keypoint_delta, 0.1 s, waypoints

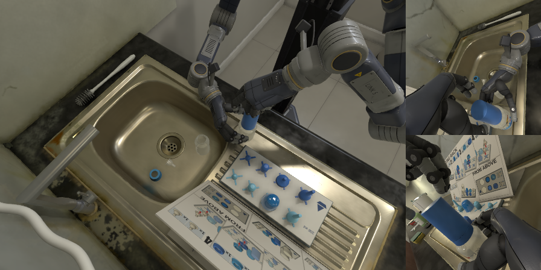R 116 625 306, 91 26 -33, -34 0 -94, 67, tips 15 5 125, 21 86 126, 4 87 125, -12 87 122, -28 89 109. L 116 504 306, 0 100 0, 100 0 6, 60, tips 15 -9 125, 24 -84 126, 6 -84 125, -10 -40 66, -22 -39 59. Base. Camera 835, -3 91 41, 100 4 0

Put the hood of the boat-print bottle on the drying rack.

R500500500496500491503500509t500506500i500498500m500497500r500499500l500499500 L500529500504500501495500499t500500500i500500500m500500500r500500500l500500500 B500500500
